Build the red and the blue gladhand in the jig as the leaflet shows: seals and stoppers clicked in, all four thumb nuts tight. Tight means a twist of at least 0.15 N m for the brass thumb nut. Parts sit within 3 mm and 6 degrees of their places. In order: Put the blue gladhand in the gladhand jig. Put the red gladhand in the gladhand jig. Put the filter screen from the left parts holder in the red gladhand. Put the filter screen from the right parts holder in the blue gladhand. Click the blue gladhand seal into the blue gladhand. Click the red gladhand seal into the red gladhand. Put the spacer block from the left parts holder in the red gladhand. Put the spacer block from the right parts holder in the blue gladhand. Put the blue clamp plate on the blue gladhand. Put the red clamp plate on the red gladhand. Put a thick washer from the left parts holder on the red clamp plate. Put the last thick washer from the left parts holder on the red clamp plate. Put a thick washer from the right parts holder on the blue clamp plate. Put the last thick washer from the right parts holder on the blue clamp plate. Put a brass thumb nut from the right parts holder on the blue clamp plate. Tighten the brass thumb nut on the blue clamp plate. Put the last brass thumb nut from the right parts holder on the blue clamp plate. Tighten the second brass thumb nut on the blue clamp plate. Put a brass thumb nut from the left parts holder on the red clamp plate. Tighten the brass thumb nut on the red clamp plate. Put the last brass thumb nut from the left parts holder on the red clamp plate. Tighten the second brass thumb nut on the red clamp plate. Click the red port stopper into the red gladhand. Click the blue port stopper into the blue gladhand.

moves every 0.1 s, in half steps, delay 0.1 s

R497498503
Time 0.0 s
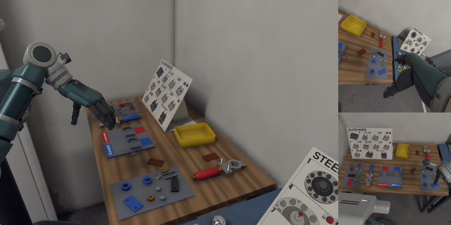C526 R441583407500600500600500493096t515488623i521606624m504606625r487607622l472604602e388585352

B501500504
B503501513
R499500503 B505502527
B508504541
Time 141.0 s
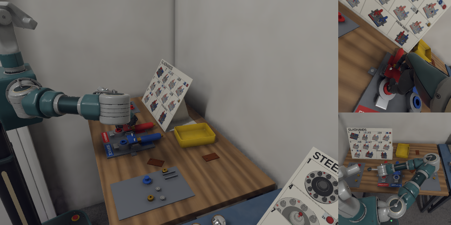C526 R446648507498600504593500536021t517522607i517569608m506545563r490543556l478542551e455578422

R496500502t501510496i502490496
R496498502t500504499i500495499
R498496501t500499500i499500500
R496490502i500501500
R493468510t500498500i500502500
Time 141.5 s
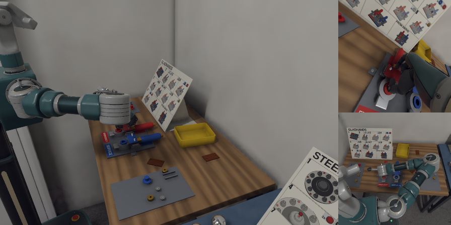C526 R446648507498600504593501536021t517521607i517569608m506545563r490543556l478542551e455578422

R489448525499496498500t500497500i500505500m500500501r500499501l500500501e503466521
R480452558499494498500t499496499i499506499m500499505r500498503l501498503
R470470587497494499500m500500506r500497504l501497505
R463488605497496499500t500499499m500500506r500499506l500499504
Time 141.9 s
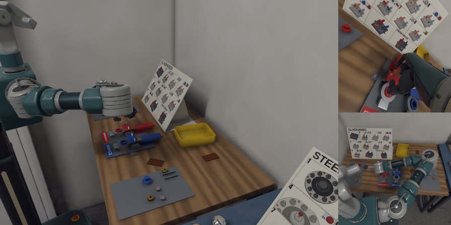C526 R444640514498600504592500538027t516518607i516575608m506544566r490542558l478541553e456573428

R462494608499496498500m500500506r500499504l500500503e507492625
R461498606499494498500r500500504e499494617
R462496603m500500503l501500502e490496612
R461498606499496498500r500500502e483502611
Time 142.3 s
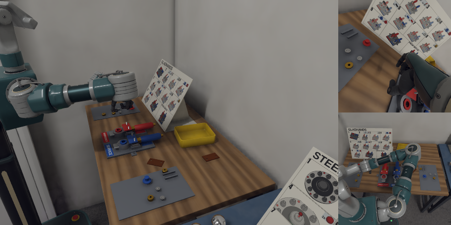C526 R437638536499600502591500541028t516517606i516576607m506544573r490540564l478540557e457572453

R461498606499496498500e475502608
R462498608499494498500r500500501l500499501e470502602
R463498605499494498500e464506598
R465506600499494498500e462514590
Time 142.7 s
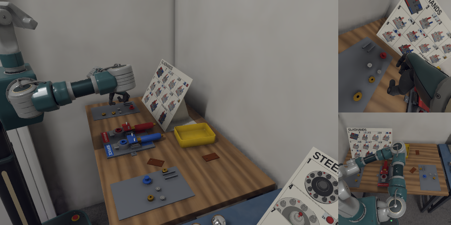C526 R430638557499600501590500544028t516517606i516576607m506544574r490540566l478539559e452572475

R467518590500494500500e462520579
R477534561500496500500
R487540530
R496528506502498499500
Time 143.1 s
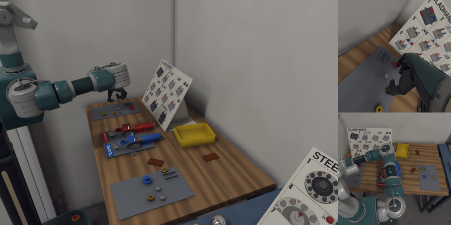C526 R424644573500600499588501547028t516517606i516576607m506544574r490540566l478539559e444576492

R498512501
hold
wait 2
Rt500500501i500501502m500500501
Rt501496508i500507510m499500512
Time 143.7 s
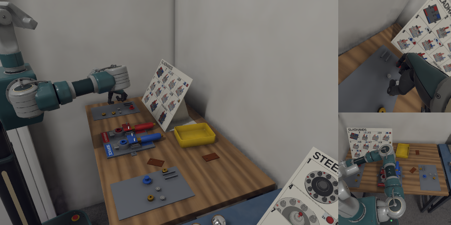C526 R424646573500600500588500548028t516517606i516576607m506544574r490540566l478539559e444578492

Rt502486515i502518516m498511532
Rt498476515i505524513m499541546
Rt499477508i507519506m501555537
Rt498486502i506509501m502549517
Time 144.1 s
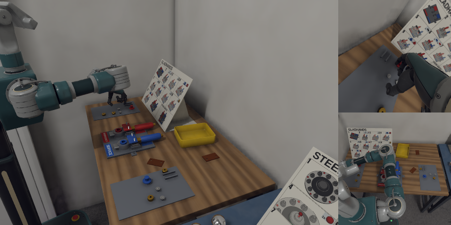C526 R424646573500600500588500548071t517498623i519600624m504567618r490540566l478539559e444578492

Rt499494500i503503500m502527503
Rt499497499m500511499
hold
hold
